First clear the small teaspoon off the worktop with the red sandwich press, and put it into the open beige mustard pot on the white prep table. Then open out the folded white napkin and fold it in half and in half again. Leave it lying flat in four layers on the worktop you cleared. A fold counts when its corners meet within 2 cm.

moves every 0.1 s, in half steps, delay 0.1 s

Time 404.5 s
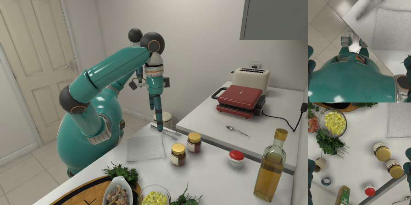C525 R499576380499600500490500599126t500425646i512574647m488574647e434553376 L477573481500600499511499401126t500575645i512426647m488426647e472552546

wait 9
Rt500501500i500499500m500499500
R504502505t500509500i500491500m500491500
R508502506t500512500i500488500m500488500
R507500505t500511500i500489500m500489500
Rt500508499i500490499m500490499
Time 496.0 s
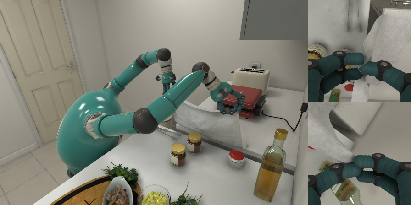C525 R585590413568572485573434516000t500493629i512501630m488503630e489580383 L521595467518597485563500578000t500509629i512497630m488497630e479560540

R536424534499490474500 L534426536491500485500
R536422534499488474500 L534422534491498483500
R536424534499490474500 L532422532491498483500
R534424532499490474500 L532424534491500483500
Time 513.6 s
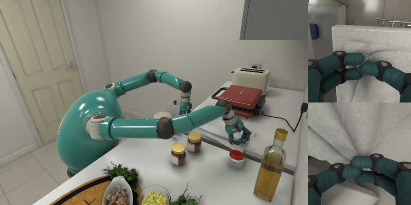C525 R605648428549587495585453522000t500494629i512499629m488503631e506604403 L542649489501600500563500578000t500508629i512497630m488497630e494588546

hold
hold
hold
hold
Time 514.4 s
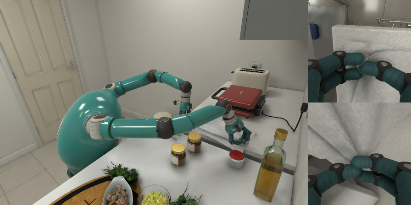C525 R605648428549587495585453522000t500494629i512499629m488503631e506604404 L542649488500600500563500578000t500508629i512497630m488497630e494589546

hold
hold
hold
hold
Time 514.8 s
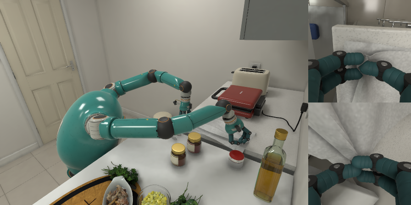C525 R605648428549587495585453522000t500494629i512499629m488503631e506604404 L542649488500600500563500578000t500508629i512497630m488497630e494589546

hold
hold
hold
hold
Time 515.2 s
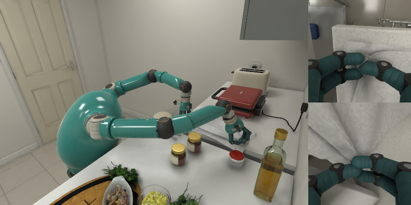C525 R605648428549587495585453522000t500494629i512499629m488503631e506604404 L542649488500600500563500578000t500508629i512497630m488497630e494589546

hold
hold
hold
hold
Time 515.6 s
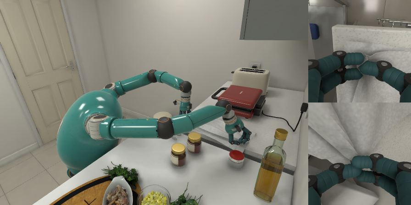C525 R605648428549587495585453522000t500494629i512499629m488503631e506604404 L542649488500600500563500578000t500508629i512497630m488497630e494589546

hold
hold
hold
hold
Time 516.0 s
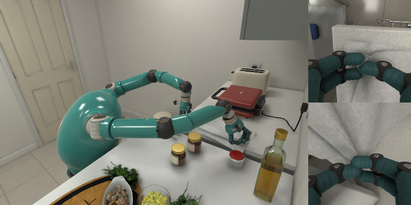C525 R605648428549587495585453522000t500494629i512499629m488503631e506604404 L542649488500600500563500578000t500508629i512497630m488497630e494589546

R491506489498500500500 L498506500500502502500
R483510481 L496514502
R485516483 L496520502
R492518492 L498518502
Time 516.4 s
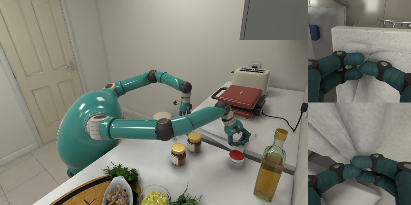C525 R603649426549587494585453522000t500494629i512499629m488503631e505604400 L541650489499600500563501577000t500508629i512497630m488497630e494589547

R496514498 L498512502
L500504500
L500500500
hold
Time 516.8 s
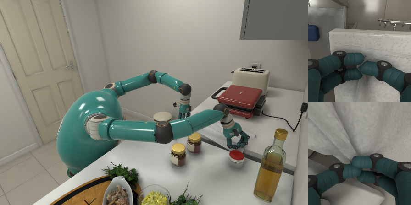C525 R601652425549587494585453522000t500494629i512499629m488503631e504605397 L541653489500600500563501577000t500508629i512497630m488497630e495590547

R502500500
hold
hold
hold
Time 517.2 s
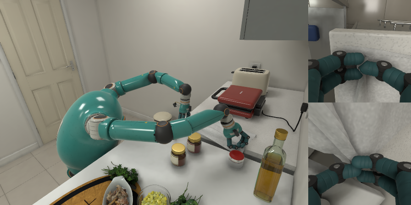C525 R602652425549587494585453522000t500494629i512499629m488503631e504605398 L541653489500600500563501577000t500508629i512497630m488497630e495590547

hold
R509478513502498494500 L511478513502500496500
R521456525507498488500 L523456525504500492500
R528438538509500486500 L532438536505500490500
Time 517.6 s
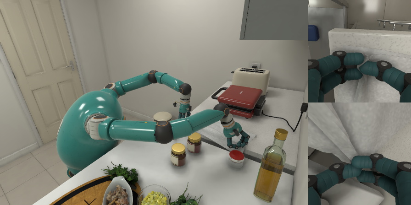C525 R603650426551586495584451522000t500494629i512499629m488503631e504605398 L542651490501600500563499577000t500508629i512497630m488497630e494590547

R532432542511500485500 L536432542507498490500
R537428546509498478500 L536430542507498486500
R537428546508496472500 L534432540509500484500
R537428548508496472500 L532432540509500482500
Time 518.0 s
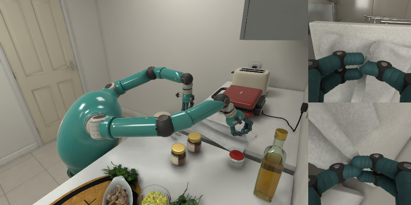C525 R610635435561579502577439519000t500494629i512499629m488503631e506601404 L549637498509599505562491578000t500508629i512497630m488497630e492583549

R539428546508496472500 L532432538509500482500
R539430548506496470500 L528434534509500482500
R537428546504494466500 L524434529509500482500
R536426544502494464500 L521434525509502480500
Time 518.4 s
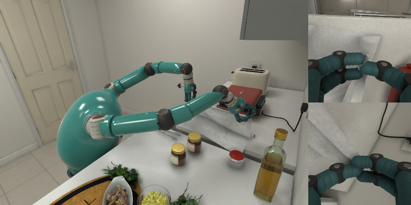C525 R619619446577564508562423518000t500494629i512499629m488503631e507597411 L556622507522597511560478577000t500508629i512497630m488497630e489576550

R534426540502496464500 L517434523509500480500e482464499
R528422536500496466500 L513428517511500481500e476462495
R522416527500496468500 L509422513511500479500
R513412515500496472500 L502416502509500480500
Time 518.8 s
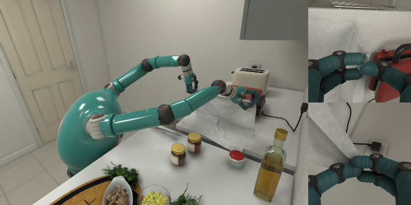C525 R626602455590542512539410519000t500494629i512499629m488503631e507595417 L561606512536592518556464574000t500508629i512497630m488497630e485568550

R506414508499498478500 L498412498509500482500
R502424502499500482500 L496424494509500484500
R500442500499500486500 L496444494507500488500
R502470498 L498472498502500492500
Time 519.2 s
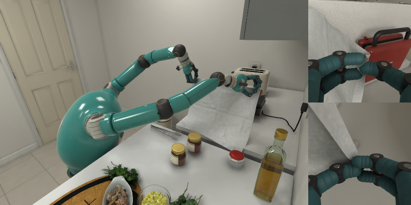C525 R628582458596525514522405520000t500494629i512499629m488503631e507590421 L561588512548585524551452571000t500508629i512497630m488497630e480561546

R502492500500500496500 L500492500
hold
R500502498500500500500
hold
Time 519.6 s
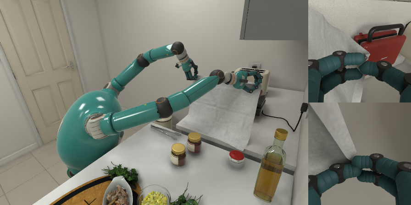C525 R628579458597522514519404520000t500494629i512499629m488503631e506589421 L561584512550583525549449571000t500508629i512497630m488497630e479560545

hold
hold
hold
hold
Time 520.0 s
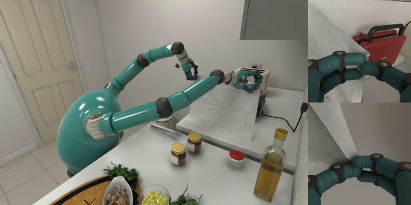C525 R628579458597522514519404520000t500494629i512499629m488503631e506589421 L561584512550583525549449571000t500508629i512497630m488497630e479560545

hold
hold
hold
hold
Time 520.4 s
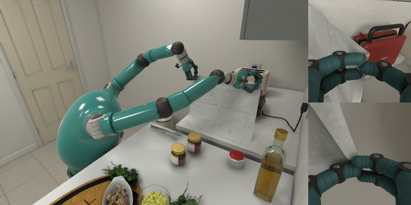C525 R628579458597522514519404520000t500494629i512499629m488503631e506589421 L561584512550583525549449571000t500508629i512497630m488497630e479560545

hold
hold
hold
hold
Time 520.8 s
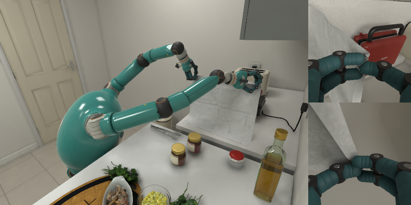C525 R628579458597522514519404520000t500494629i512499629m488503631e506589421 L561585512550583525549449571000t500508629i512497630m488497630e479560545

hold
hold
hold
hold
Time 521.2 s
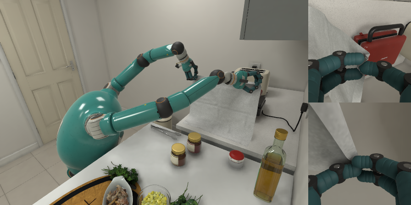C525 R628579458597522514519404520000t500494629i512499629m488503631e506589421 L561585512550583525549449571000t500508629i512497630m488497630e479560545

hold
hold
R500504500 L500504500500500502500
R504524504500500504500 L504524506498500504500
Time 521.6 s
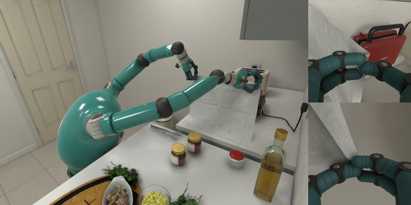C525 R628579458597522514519404520000t500494629i512499629m488503631e506589421 L561585512550583525549449571000t500508629i512497630m488497630e479560545

R508548506500500506500 L509546513496500508500
R509566511502500508500 L515562519495500512500
R509574511501500510500 L515570517493500512500
R506574508501500512500 L511572515493500512500
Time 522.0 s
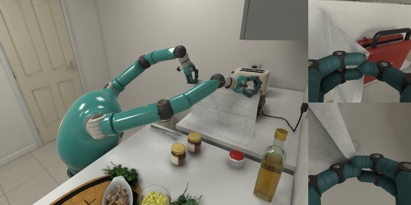C525 R629588459596526514523405520000t500494629i512499629m488503631e507592421 L562593514545586523552454572000t500508629i512497630m488497631e482564548

R502576504499502514500 L507570512493500512500
R496572496499502516500 L502568504493500512500
R491570487501502518500 L496566496493500514500
R481564477501504524500 L487562483491500520500
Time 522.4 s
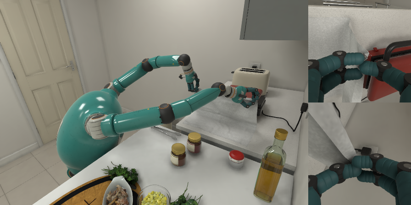C525 R630605460593536513533408520000t500494629i512499629m488503631e508598422 L564609517537591518555462574000t500508629i512497630m488497631e486570553

R476558471498504528500 L478558471489500521500
R476544473499504524500 L478548471491500520500
R481534477499504520500 L481534477493500516500
R489520489 L489518487495500510500
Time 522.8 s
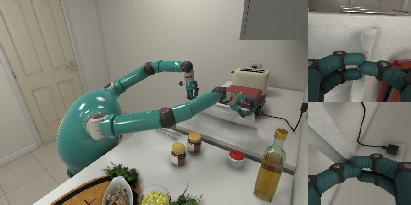C525 R625618454585552510549415518000t500494629i512499629m488503631e508600417 L560622511524596512560476576000t500508629i512497630m488497631e489577552

R496506498500500504500
hold
R500498500
hold
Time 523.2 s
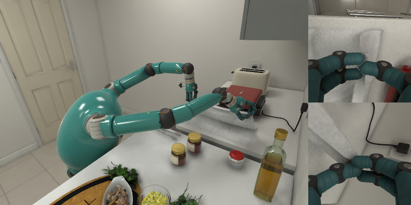C525 R624620452582556509554418518000t500494629i512499629m488503631e508600416 L558624510520598510561480577000t500508629i512497630m488497631e490578551

hold
L500500500
hold
hold
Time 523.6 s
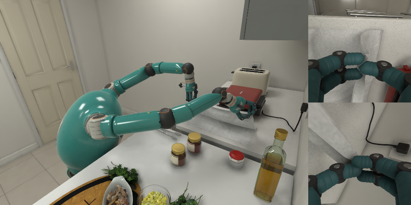C525 R624620452582556509554418518000t500494629i512499629m488503631e508600416 L558624510520598510561480577000t500508629i512497630m488497631e490578551

hold
hold
hold
hold
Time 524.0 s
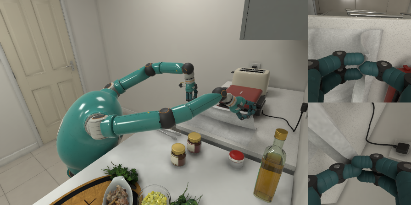C525 R624620452582556509554418518000t500494629i512499629m488503631e508600416 L558624510520598510561480577000t500508629i512497630m488497631e490578551

hold
hold
hold
hold
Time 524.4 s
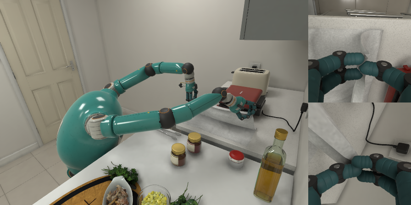C525 R624620452582556509554418518000t500494629i512499629m488503631e508600416 L558624510520598510561480577000t500508629i512497630m488497631e490578551

hold
hold
hold
hold
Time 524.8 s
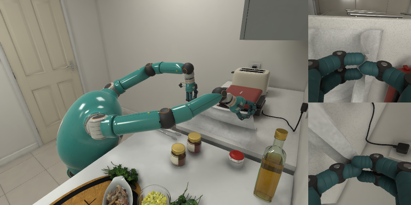C525 R624620452582556509554418518000t500494629i512499629m488503631e508600416 L558624510520598510561480577000t500508629i512497630m488497631e490578551

hold
hold
hold
hold
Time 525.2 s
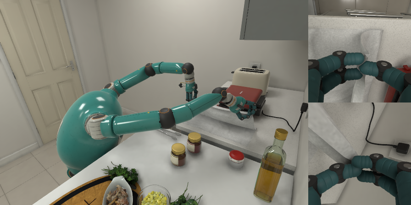C525 R624620452582556509554418518000t500494629i512499629m488503631e508600416 L558624510520598510561480577000t500508629i512497630m488497631e490578551

hold
hold
hold
hold
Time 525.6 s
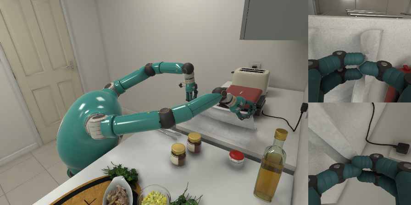C525 R624620452582556509554418518000t500494629i512499629m488503631e508600416 L558624510520598510561480577000t500508629i512497630m488497631e490578551

hold
hold
hold
hold
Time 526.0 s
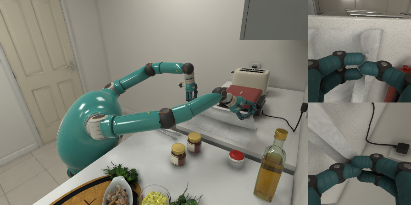C525 R624620452582556509554418518000t500494629i512499629m488503631e508600416 L558624510520598510561480577000t500508629i512497630m488497631e490578551

hold
hold
hold
hold
